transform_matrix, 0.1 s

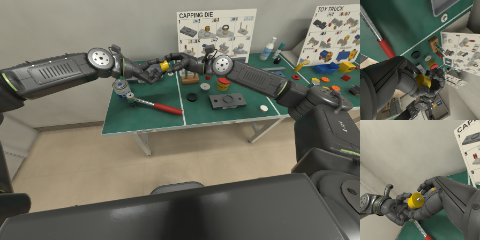R 553 -17 202, -18 97 -17, 98 18 0, 52, tips 12 7 105, 20 72 106, 5 71 105, -9 35 55, -18 33 50. L 552 -2 200, 20 -96 21, -3 21 98, 17, tips 13 -18 104, 13 -58 106, 6 -38 53, -9 -35 47, -18 -34 43. Base. Camera 124 -9 476, 54 -7 -84, -13 -99 0
right matrix: -0.027 0.984 -0.176 0.553 0.170 0.178 0.969 -0.017 0.985 -0.004 -0.172 0.202; gripper: 0.052; thumb: 0.012 0.007 0.105; index: 0.020 0.072 0.106; middle: 0.005 0.071 0.105; ring: -0.009 0.035 0.055; little: -0.018 0.033 0.050
left matrix: 0.980 -0.034 0.197 0.552 0.199 0.212 -0.957 -0.002 -0.009 0.977 0.215 0.200; gripper: 0.017; thumb: 0.013 -0.018 0.104; index: 0.013 -0.058 0.106; middle: 0.006 -0.038 0.053; ring: -0.009 -0.035 0.047; little: -0.018 -0.034 0.043
base: 0.000 0.000 0.000

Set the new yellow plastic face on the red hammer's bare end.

right matrix: -0.027 0.984 -0.176 0.555 0.170 0.178 0.969 -0.028 0.985 -0.004 -0.172 0.204; ring: -0.009 0.034 0.055
left matrix: 0.980 -0.034 0.196 0.549 0.198 0.210 -0.957 0.016 -0.009 0.977 0.213 0.197; gripper: 0.002; thumb: 0.014 -0.033 0.101; index: 0.015 -0.042 0.101; middle: 0.006 -0.038 0.052
